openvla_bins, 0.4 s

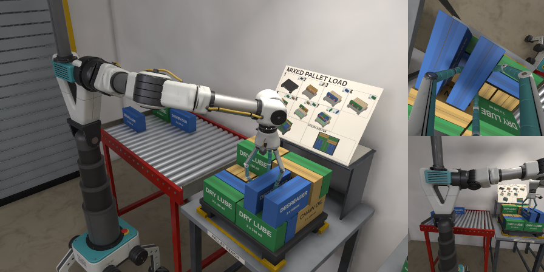R 216 158 1133, 5 88 47, -64 -33 69, 76, tips 0 -42 204, 40 22 199, -40 23 200. Base. Camera 1674, 0 -89 -46

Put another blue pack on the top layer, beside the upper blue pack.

128 128 128 128 128 129 135 128 120 129 141 140 128 115 140 128 128 128 128
